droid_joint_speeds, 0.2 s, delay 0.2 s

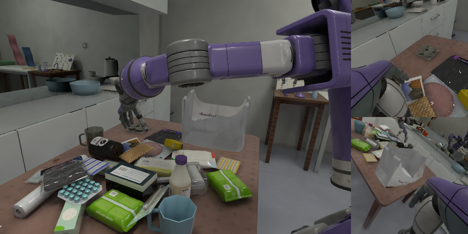R joints 89 68 -45 81 111 -91 -55, 481 -364 304, -5 2 -100, 36 93 0, 31, tips 15 15 124, 15 79 125, 6 43 74, -10 40 66. L joints 96 82 -89 75 113 -39 1, 500 502 156, 0 -36 -93, -97 -23 9, 96, tips 15 12 123, 21 -106 124, 5 -107 126, -12 -106 122. Torso joints 446. Base. Camera -292 747 465, 84 -44 -31, -45 -89 4

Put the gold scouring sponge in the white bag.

[0.00, 0.00, 0.00, 0.00, 0.00, 0.00, 0.00, 0.67, 0.000, 0.000, 0.000, 0.000, 0.000, 0.000, 0.000, 0.000, 0.000, 0.000, 0.000, 0.000, -0.38, -0.23, 0.02, -0.22, 0.31, 0.30, -0.34, 0.00, 0.000, 0.000, 0.000, 0.000, 0.000, 0.000, 0.000, 0.000, 0.000, 0.000, 0.000, 0.000, 0.000, 0.000, 0.000, 0.00]
